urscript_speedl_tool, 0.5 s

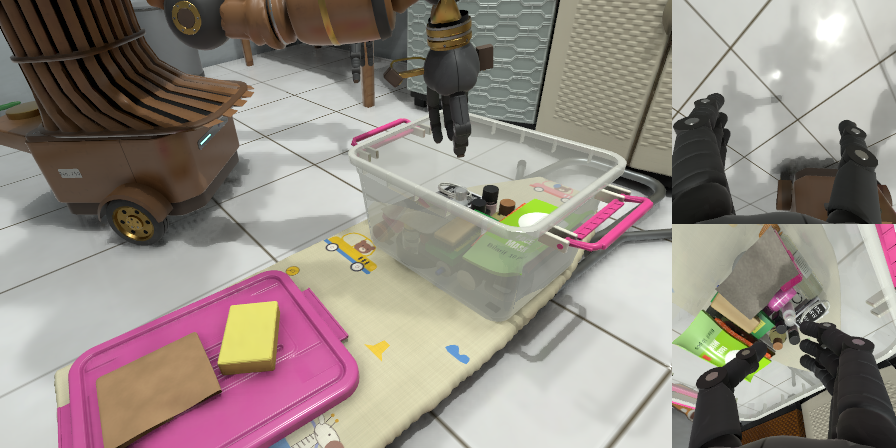R 165 283 620, 13 99 3, 1 -4 100, 38, tips 0 -29 144, 23 26 146, 0 26 146, -23 26 146. L 34 292 1121, 0 100 0, -15 0 -99, 126, tips 0 76 145, 23 -74 147, 0 -74 147, -23 -74 147. Camera 539, -5 57 82, 100 9 0

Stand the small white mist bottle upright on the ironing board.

speedl(in_tool([-0.008, 0.014, 0.098, 0.00, 0.00, 0.00]), a=5) # right
rq_move(174) # right
set_thumb([0.000, 0.000, 0.000]) # right
set_index([0.000, 0.000, 0.000]) # right
set_middle([0.000, 0.000, 0.000]) # right
set_ring([0.000, 0.000, 0.000]) # right
speedl(in_tool([0.000, 0.000, 0.000, 0.00, 0.00, 0.00]), a=5) # left
rq_move(0) # left
set_thumb([0.000, 0.000, 0.000]) # left
set_index([0.000, 0.000, 0.000]) # left
set_middle([0.000, 0.000, 0.000]) # left
set_ring([0.000, 0.000, 0.000]) # left
